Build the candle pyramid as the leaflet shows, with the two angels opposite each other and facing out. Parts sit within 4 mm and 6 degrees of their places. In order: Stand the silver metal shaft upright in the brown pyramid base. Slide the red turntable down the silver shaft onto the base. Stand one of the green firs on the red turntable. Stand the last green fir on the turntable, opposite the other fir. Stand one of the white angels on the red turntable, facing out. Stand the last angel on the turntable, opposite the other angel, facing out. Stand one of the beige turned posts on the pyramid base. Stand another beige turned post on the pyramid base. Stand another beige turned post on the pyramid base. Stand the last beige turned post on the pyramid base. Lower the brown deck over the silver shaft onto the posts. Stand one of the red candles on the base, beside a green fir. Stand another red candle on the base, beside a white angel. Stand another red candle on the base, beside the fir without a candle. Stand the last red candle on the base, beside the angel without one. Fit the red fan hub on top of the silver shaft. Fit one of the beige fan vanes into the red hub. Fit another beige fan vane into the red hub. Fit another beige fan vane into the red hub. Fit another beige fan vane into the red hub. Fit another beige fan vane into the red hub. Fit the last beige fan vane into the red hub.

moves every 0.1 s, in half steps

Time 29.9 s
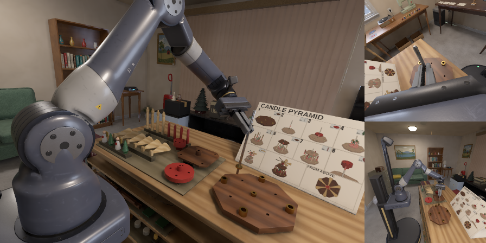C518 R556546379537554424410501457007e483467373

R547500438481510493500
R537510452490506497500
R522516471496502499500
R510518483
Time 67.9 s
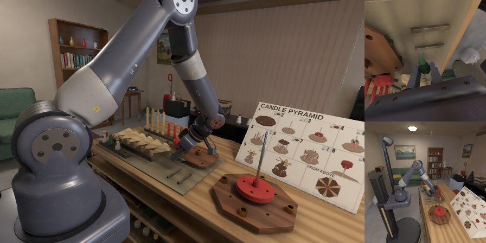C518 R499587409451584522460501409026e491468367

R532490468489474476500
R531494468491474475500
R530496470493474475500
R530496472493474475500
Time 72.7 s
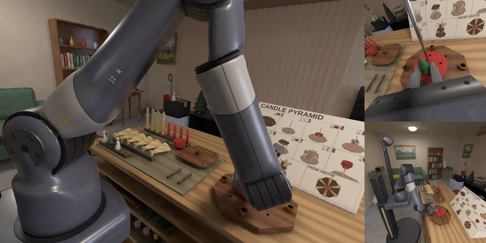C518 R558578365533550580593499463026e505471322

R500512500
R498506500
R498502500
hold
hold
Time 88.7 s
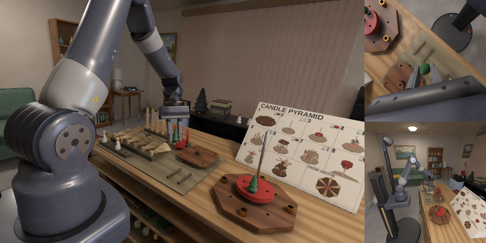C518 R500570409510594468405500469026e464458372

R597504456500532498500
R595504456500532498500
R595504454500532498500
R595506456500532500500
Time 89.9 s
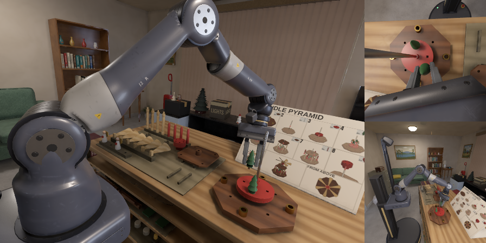C518 R562575381488594469407500537026e504479364

R539520479500502498500
R522518487
R509518493
R503516496500500500500
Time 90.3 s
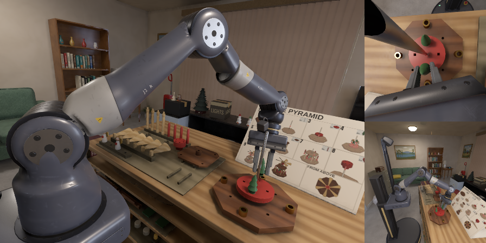C518 R568580378488594469407501538026e509484363

R500510498
R498504500
R498500500
hold
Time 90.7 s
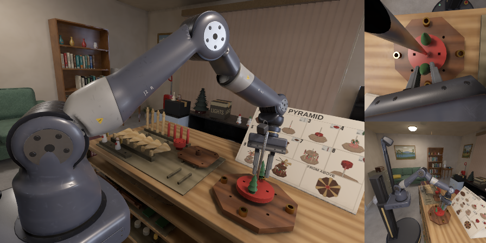C518 R569581378488594469407500538026e509485364

hold
hold
hold
hold
R496498499
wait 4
R496502499
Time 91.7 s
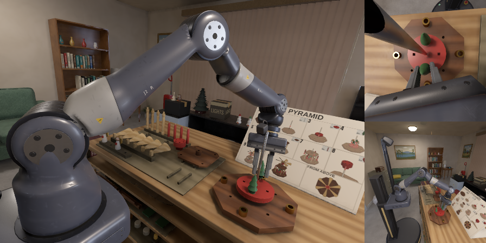C518 R568581378488594469407500538026e509485364

R496506499502500500500
R496508497
R498508498
R498508498
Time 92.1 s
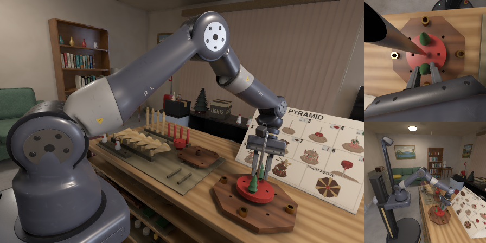C518 R568583378488594470407500538026e510485364

R498508500
R498510498
hold
R498502498
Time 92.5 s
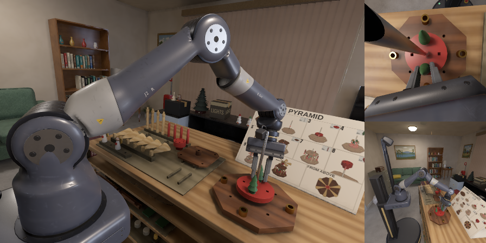C518 R568585378488595470407500538026e510486364

hold
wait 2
R498498500500500500520
hold
hold
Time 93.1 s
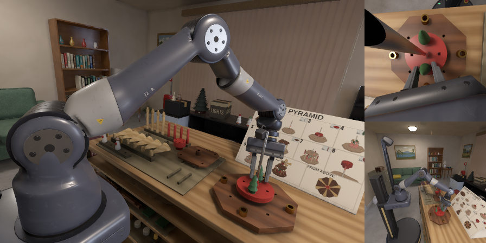C518 R568585378488594470407500538038e510486364

hold
hold
hold
R498494498
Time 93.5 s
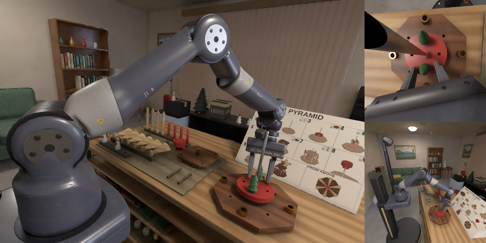C518 R568585378488594470407500538046e510486364

R498486498
R498476498
R498466498
R498454498
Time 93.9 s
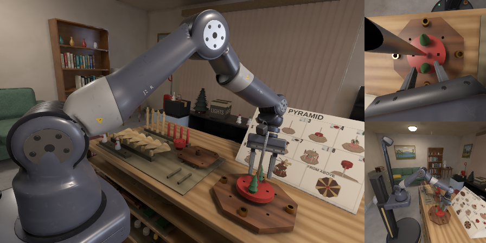C518 R568581378488595470407500538046e509484363

R498442498
R493440505
R480448517500498500500
R463462533500490500500
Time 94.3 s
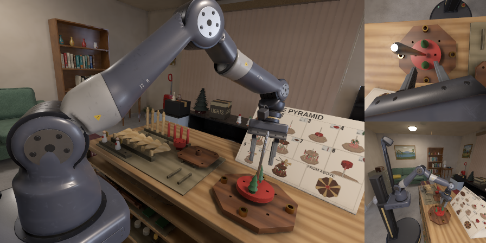C518 R566569380488595470407500537046e505479362

R447478549498478500500
R444488555498470502500
R451494550498466502500
R458498541498464500500
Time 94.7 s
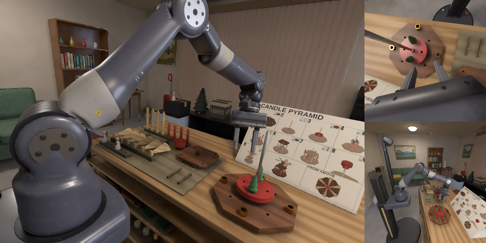C518 R555566391494594466401500517046e496473368

R459498539498464500500
R459498537498464500500
R457500535498464500500
R455500532498466500500
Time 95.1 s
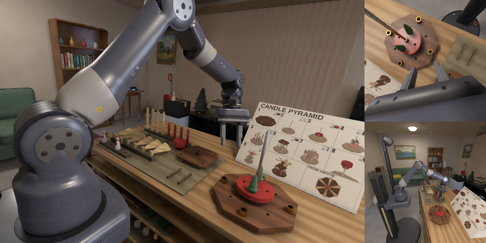C518 R546566399504593464401501489046e489470372

R454500530498466500500
R454500528498464500500
R452500526498464500500
R448500523498464500500
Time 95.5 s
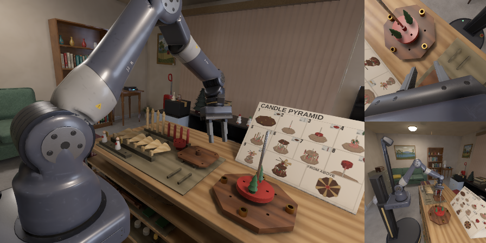C518 R536566406514593465407500463046e481466374

R449500521498464500500
R447502521498464500500
R447500519498464500500
R448500515498466500500
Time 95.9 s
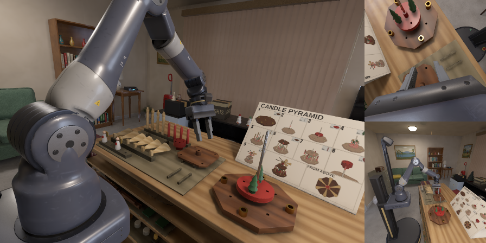C518 R525567411524592469421500439046e472462374

R448500513500466498500
R448502513500464498500
R446502511498464498500
R444502511498464500500
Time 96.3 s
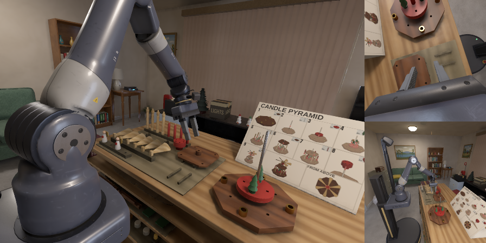C518 R513567414533591476440501420046e464458372

R444500509498466500500
R446500509500464498500
R444502511500464498500
R444502511500464498500
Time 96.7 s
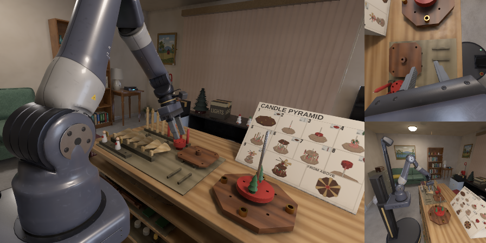C518 R501568417540590485464500407046e456455370

R446502513500464498500
R444502513498464498500
R444500513498466498500
R446500515500466500500
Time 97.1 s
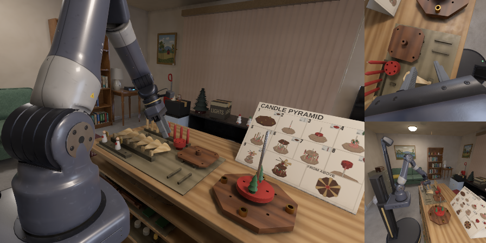C518 R488568420545589496490500400046e450453367

R446502515500464500500
R445502517500464498500
R443502517500464498500
R445502519500464498500
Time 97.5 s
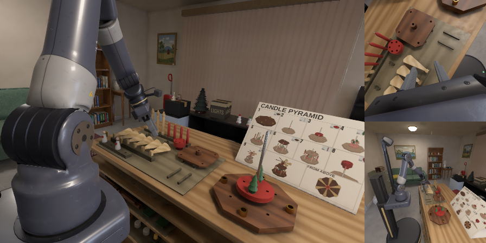C518 R476569424546589508518500402046e445452366

R445502519502464498500
R445502521502464498500
R445500523502466500500
R446500523500466500500
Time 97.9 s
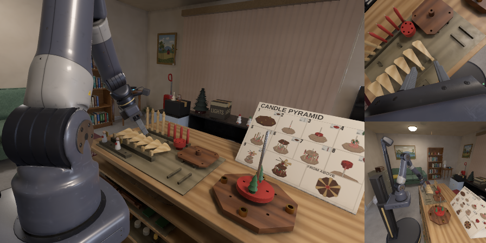C518 R464569429543588521543500410046e440452365

R446500523500464498500
R446502525502464498500
R442504527502464498500
R438508528502466500500
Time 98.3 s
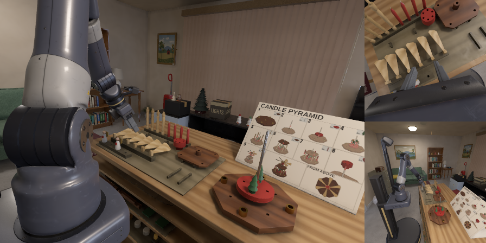C518 R453569434538587531563500423046e437452365

R434512530502470500500
R438516526502478500500
R451516518500486500500
R468516512
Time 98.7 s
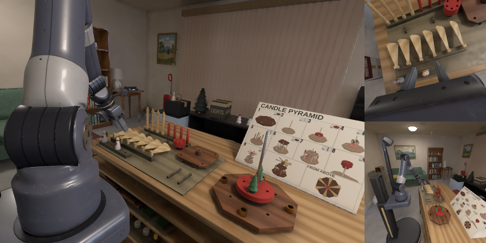C518 R438573441532586539578500438046e432454369

R481516506
R492516503
R498512500
R500508498
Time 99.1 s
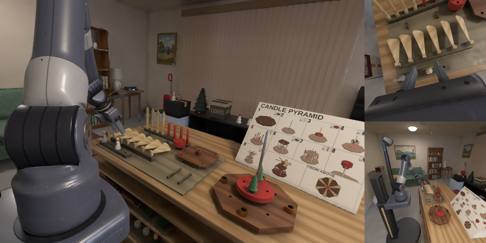C518 R435576442531587539578500438046e430456373

hold
hold
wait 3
R504500499
hold
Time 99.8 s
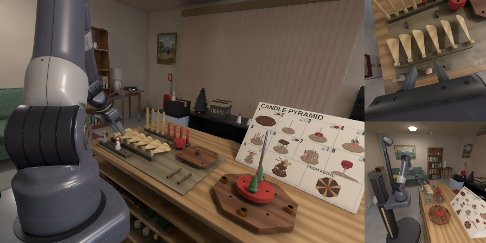C518 R436577442531587539578500438046e430456373

hold
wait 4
R502512498
R500528498500498500500
R500534498
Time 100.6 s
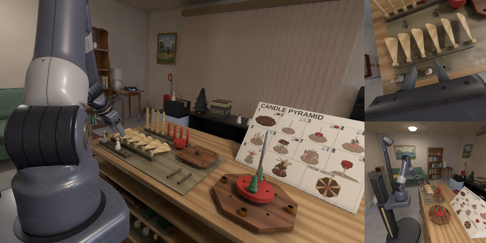C518 R436580442531587539579500438046e429458376

R500532498
R502528498
R502522498
R500516498
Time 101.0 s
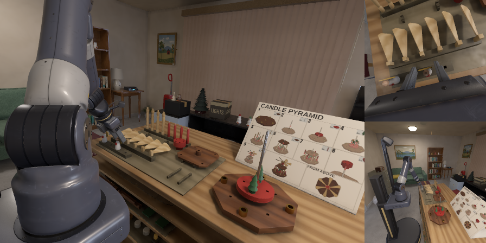C518 R436587442531587539579500439046e428461381

R500510498
hold
hold
R502500498
hold
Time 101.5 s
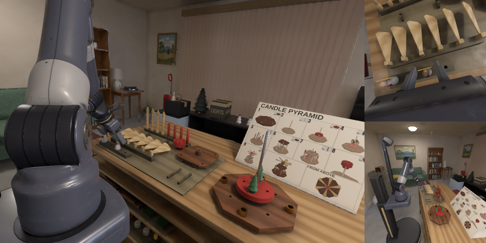C518 R436588442531587539579500439046e428462382

R500498498502500500483
R500498498
R500498498500500500500
R502500498
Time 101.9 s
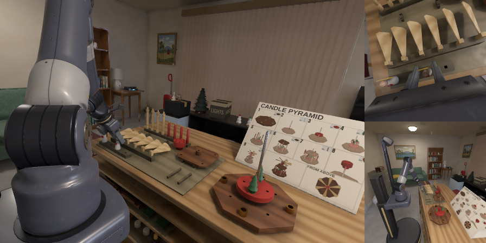C518 R435588442531586540579500438033e428462382

R502498498
R502490498
R502480498
R505472493
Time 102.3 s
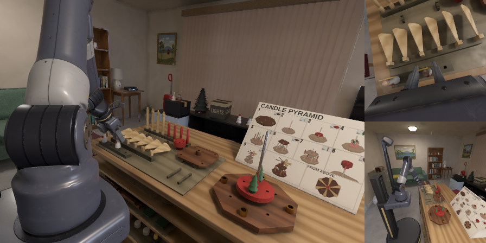C518 R436585442531586540579500439033e428461380

R512468487
R525466475500498500500
R541462465500496500500
R558456455500490500500
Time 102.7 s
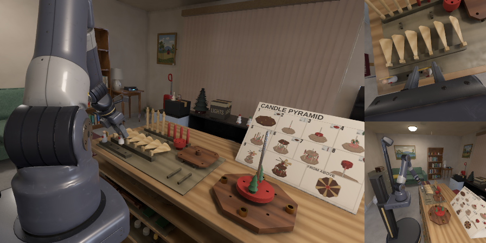C518 R443577436530586541581500441033e433455372

R569454451498484500500
R569460453500482500500
R562468460500482498500
R551474466500484498500
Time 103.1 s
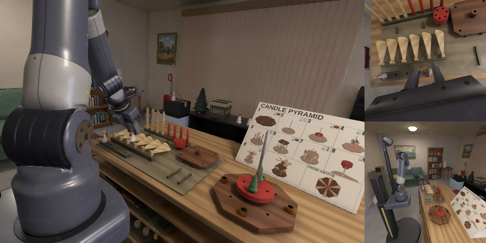C518 R457569427524586544588500452033e441449356

R540480471500486500500
R534484474500488500500
R529488478500490500500
R525490479500490498500
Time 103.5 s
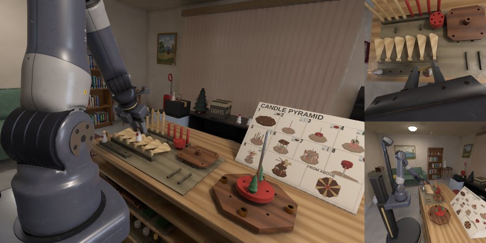C518 R463567421520586546592500460033e444447348

R523492481500492498500
R520492483498492500500
R518492482498492500500
R517494482500494500500
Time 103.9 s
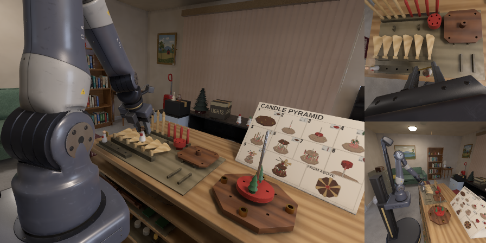C518 R467565418518587547594500465033e445446343

R516496484500494500500
R516496484500494500500
R516496484500494500500
R516496484500494500500
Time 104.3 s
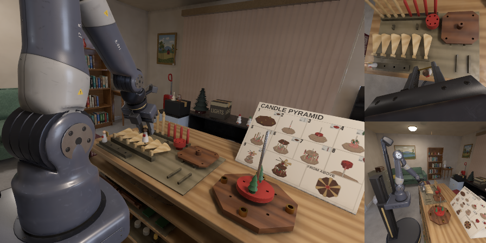C518 R471564414515586548595500470033e445445340

R517496482500492500500
R519496480500492498500
R519496478500492498500
R521496477500492500500
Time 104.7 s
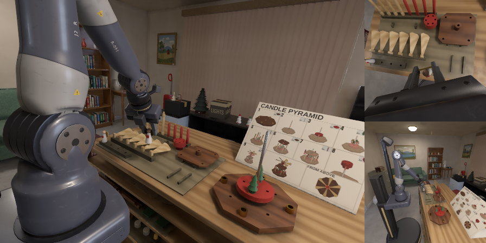C518 R474563410513586549597500475033e445445337

R524496475500490500500
R524498471498488500500
R527498465498488500500
R534496460500486500500
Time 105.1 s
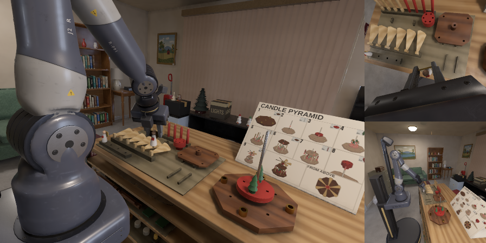C518 R480563404508586550599500484033e444445334

R536498454500482500500
R542498445500480498500
R547500436498478498500
R552502426498474500500
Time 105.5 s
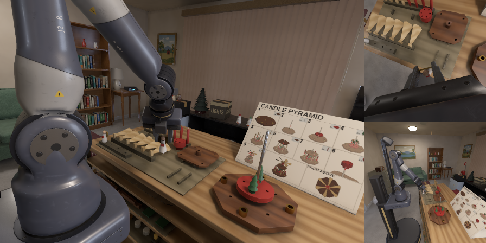C518 R489562391501586551600499500033e445445333

R555504419498472500500
R560504413498470500500
R562506413498468500500
R566506416498468500500
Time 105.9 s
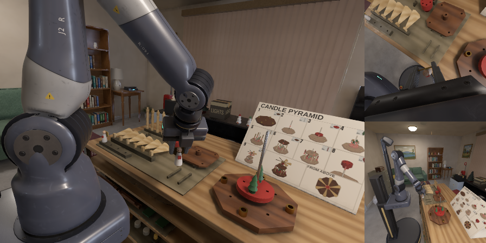C518 R502563373489586550597499522033e456446333

R571506419498470500500
R578504426498468500500
R585502435496468499500
R592502448496468499500
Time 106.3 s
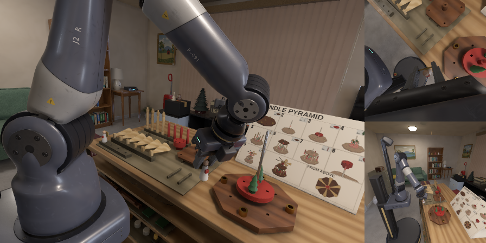C518 R520563357478586545590499544033e473450331

R598500459498468500500
R602498477500470500500
R602496493500470498500
R601494511498470498500
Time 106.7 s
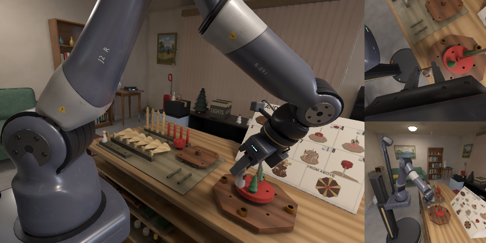C518 R542562353468586539577499564033e491460330

R600494523498470500500
R598498533500472500500
R594506539500476500500
R577520543500482498500
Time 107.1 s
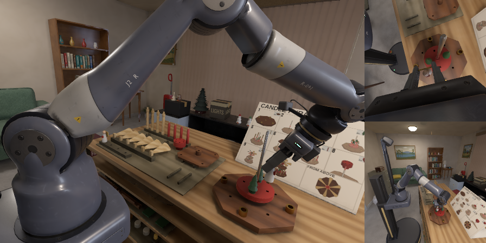C518 R563563361460587531562501578033e509474335

R557532544502490498500
R527538538
R503536525500500498500
R492528515
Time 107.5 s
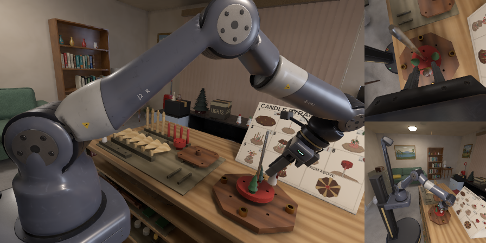C518 R569570367460587530559500580033e516484340

R491522507
R494516501
R496512499
R498506500
